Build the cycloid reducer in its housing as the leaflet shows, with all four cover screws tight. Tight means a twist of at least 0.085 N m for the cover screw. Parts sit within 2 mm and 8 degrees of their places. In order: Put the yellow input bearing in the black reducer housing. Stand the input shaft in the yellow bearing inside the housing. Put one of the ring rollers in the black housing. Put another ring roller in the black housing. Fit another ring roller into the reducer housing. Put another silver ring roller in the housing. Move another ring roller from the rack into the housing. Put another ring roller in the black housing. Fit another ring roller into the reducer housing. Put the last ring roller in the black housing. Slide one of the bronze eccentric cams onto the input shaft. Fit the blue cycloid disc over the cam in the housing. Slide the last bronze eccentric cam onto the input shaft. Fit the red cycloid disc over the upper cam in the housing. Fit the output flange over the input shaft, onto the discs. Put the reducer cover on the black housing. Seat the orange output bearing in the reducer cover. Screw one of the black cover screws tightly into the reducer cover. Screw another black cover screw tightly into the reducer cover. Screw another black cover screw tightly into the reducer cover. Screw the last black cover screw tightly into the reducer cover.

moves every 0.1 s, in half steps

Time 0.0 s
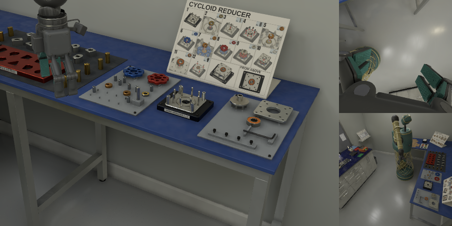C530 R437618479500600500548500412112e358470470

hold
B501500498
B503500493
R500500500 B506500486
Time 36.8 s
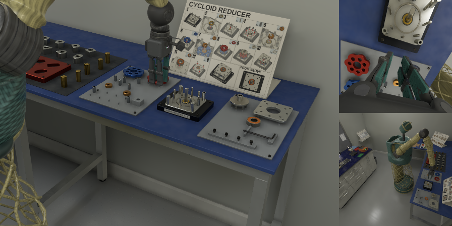C530 R494662588500600500452500412024e455497550

R420526543e468516530
R429528539e490516519
R451530528e507518513
R471528517e509518512
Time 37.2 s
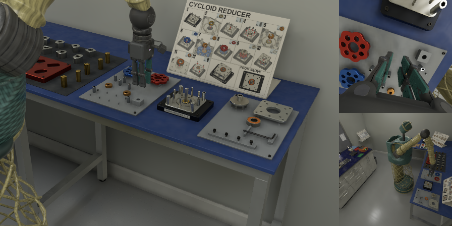C530 R481668595500600500452500412024e450501556

R487518507
hold
hold
R500498500
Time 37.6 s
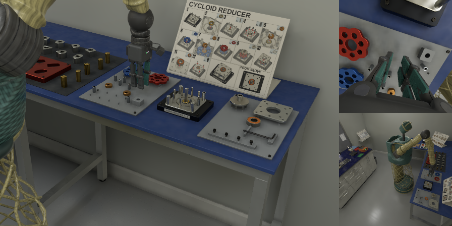C530 R480670595500600500453500412024e451502557

R499498502500498500500
R496490511500488500500
R493482522500476500500
R489484540500472500500e505498497
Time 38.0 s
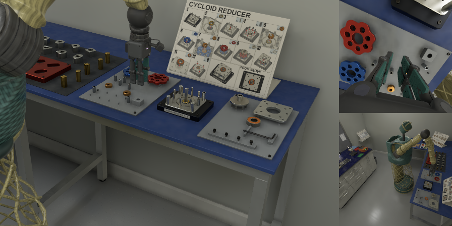C530 R479667599500600500464500407024e450501556

R484492555500472500500e509508504
R483502561500472500500
R483506559500472500500
R486510544500472500500
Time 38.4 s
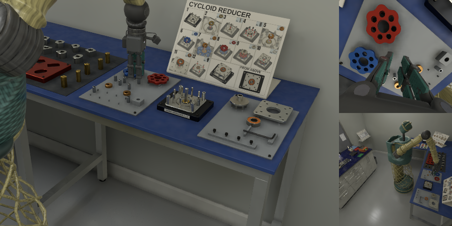C530 R475668612500600499484499401024e450504559

R492514527500474500500
R496512511502484500500
hold
hold
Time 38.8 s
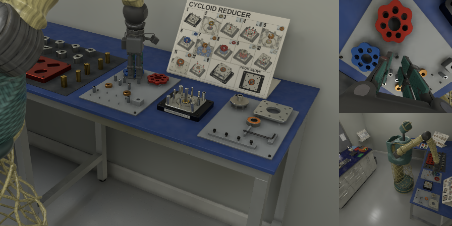C530 R474670614500600500494500400024e451507561

hold
R500508502
R500518502
R498520500
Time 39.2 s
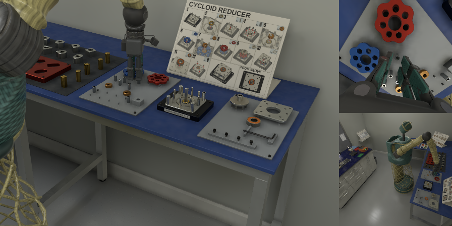C530 R474672614500600500494500400024e452508562

R498516500
R498510500
R500506500
hold
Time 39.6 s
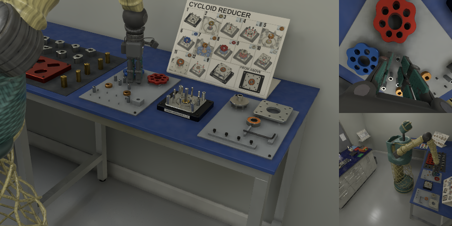C530 R474674614500600500494500400024e452510563

hold
R498500499500500500476
hold
R500500500
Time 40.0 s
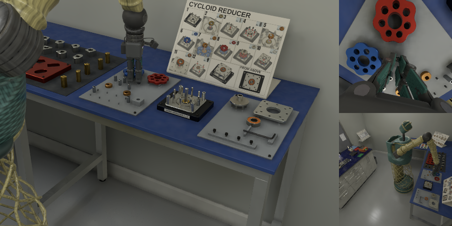C530 R474674614500600500494500400011e452510563

hold
hold
hold
R500478498
R500456498
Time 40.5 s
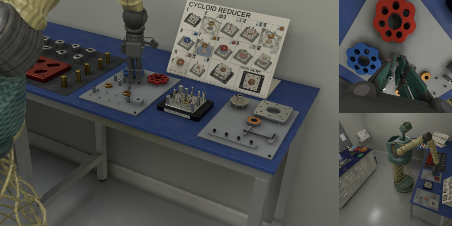C530 R474673614500600500494500400011e452509562

R498444499
R498448499
R500466500
hold
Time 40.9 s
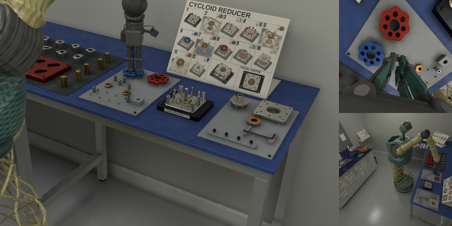C530 R474662614500600500494500400011e449501557

hold
hold
R515496484
R531490466
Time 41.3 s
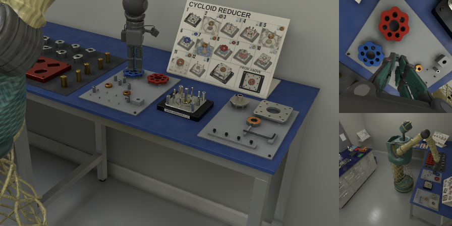C530 R475662613501600500494500400011e450501557

R547486448
R559484437e553480455
R564486432498500500500e557480452
R564488432e549484454
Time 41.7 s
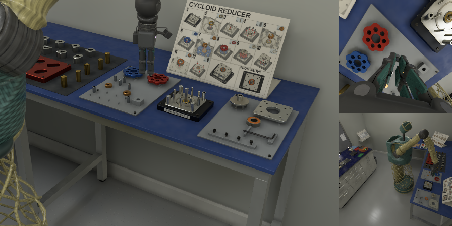C530 R487659600500600500494500400011e461497547

R566486431e546484452
R565486434e544484453
R559490437e541488458
R551498445e533496466
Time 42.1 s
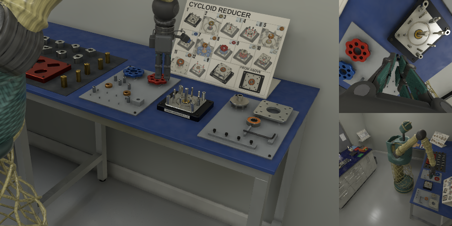C530 R502657585500600500494500400011e471493537

R536510461e527504482
R519520477e518510498
R506514490e508508506
Re501502504
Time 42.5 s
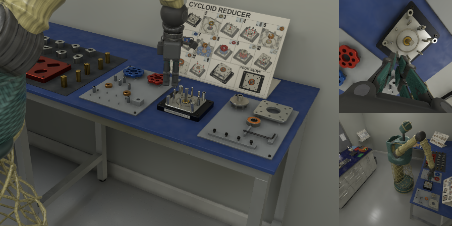C530 R507660579500600500494500400011e476495534

R500498500500500500500
hold
R500500500
R500502500
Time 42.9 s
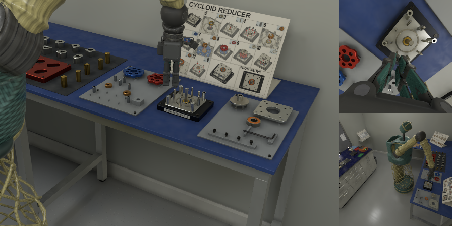C530 R507660579500600500494500400011e476495534

R500504500
R500508498
R500510498
hold
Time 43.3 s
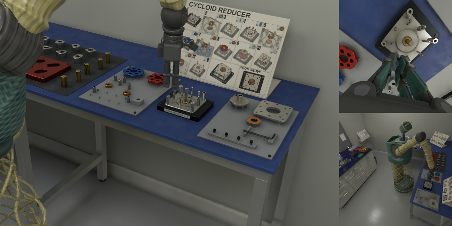C530 R507661579500600500494500400011e477496535

R500502500
hold
hold
R500504500
R500506500
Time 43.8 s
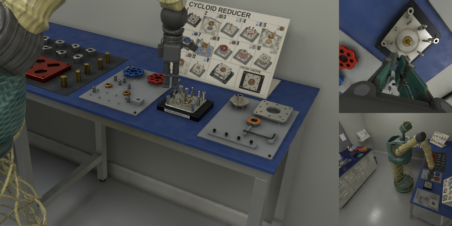C530 R507662579500600500494500400011e477496535

R502506500
hold
hold
R502512500
